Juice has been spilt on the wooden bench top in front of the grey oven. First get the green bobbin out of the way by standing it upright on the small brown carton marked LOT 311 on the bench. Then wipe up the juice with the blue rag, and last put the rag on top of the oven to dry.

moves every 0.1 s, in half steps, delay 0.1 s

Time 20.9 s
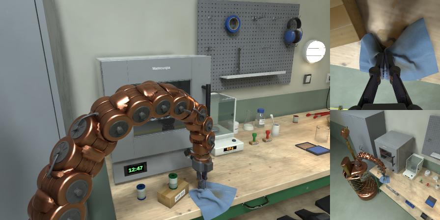C514 R531634450501600500581499559002e500533417

R458474564
R458484568
R459488570
R462480562
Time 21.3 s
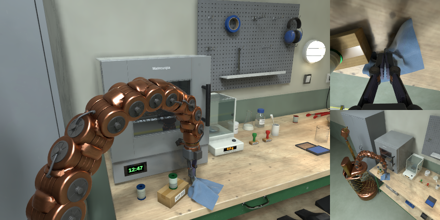C514 R522630465500600500581500559002e492531427

R469460549
R481432532
R493406515
R498394500500500500500
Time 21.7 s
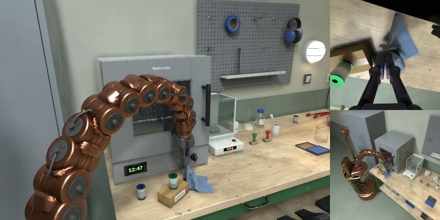C514 R517617472500600501581499559002e486524430

R499390492504500498500
R499388486507500491500
R500386478513500487500
R497392470517500484500
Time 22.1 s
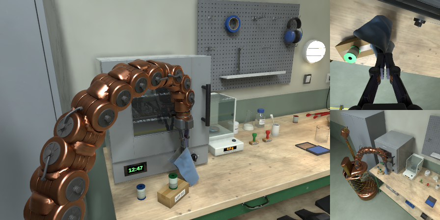C514 R517593469507600506580491559002e479510420

R498394462520500480500e454434404
R496398458524500476500e449438394
R494400456526500473500
R496402456526500473500
